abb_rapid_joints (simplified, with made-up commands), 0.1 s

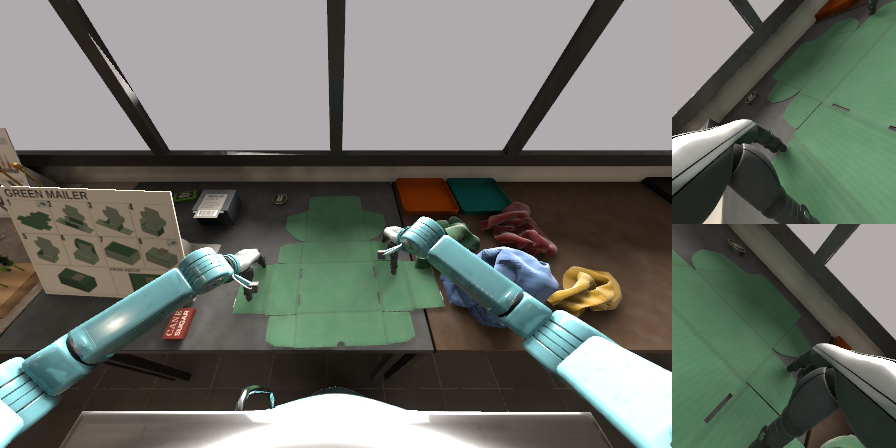R joints 33 27 -47 93 19 -69 40, 506 -163 867, -7 -1 -100, 99 10 -7, 73, tips 15 -12 123, 15 107 123, 6 44 74. L joints 19 44 -43 112 20 -66 45, 425 229 869, -6 0 -100, -99 8 6, 96, tips 16 12 123, 20 -95 127, 4 -107 125. Torso joints 399. Base. Head 0 49. Camera 118 0 1452, 66 0 -75, 0 -100 0
T_ROB_R: MoveAbsJ [33.4,27.3,-46.6,92.7,19.1,-68.6,39.6], v10, fine, tool0;
T_ROB_R: g_MoveTo 72.8;
T_ROB_R: Set_thumb [15.3,-12.2,123.0];
T_ROB_R: Set_index [15.3,107.4,123.0];
T_ROB_R: Set_middle [5.9,43.8,74.4];
T_ROB_L: MoveAbsJ [19.4,44.5,-42.6,112.4,19.9,-66.4,45.4], v10, fine, tool0;
T_ROB_L: g_MoveTo 96.0;
T_ROB_L: Set_thumb [15.8,12.1,122.8];
T_ROB_L: Set_index [20.4,-94.6,126.7];
T_ROB_L: Set_middle [4.1,-106.8,125.0];
Set_torso [398.6];
Set_base [0.0,0.0,0.0];
Set_head [0.1,48.7];

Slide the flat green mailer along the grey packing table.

T_ROB_R: MoveAbsJ [32.1,27.9,-46.6,95.0,18.5,-69.6,40.5], v100, fine, tool0;
T_ROB_R: g_MoveTo 72.0;
T_ROB_R: Set_thumb [15.1,-12.2,123.2];
T_ROB_R: Set_index [14.8,105.8,124.1];
T_ROB_R: Set_middle [5.9,43.8,74.5];
T_ROB_L: MoveAbsJ [18.2,45.2,-42.5,113.9,19.7,-66.9,46.1], v80, fine, tool0;
T_ROB_L: Set_thumb [14.9,12.2,122.7];
T_ROB_L: Set_index [20.4,-91.6,127.1];
T_ROB_L: Set_middle [4.1,-106.2,124.7];
Set_base [0.1,-0.1,0.0];
Set_head [0.2,48.7];
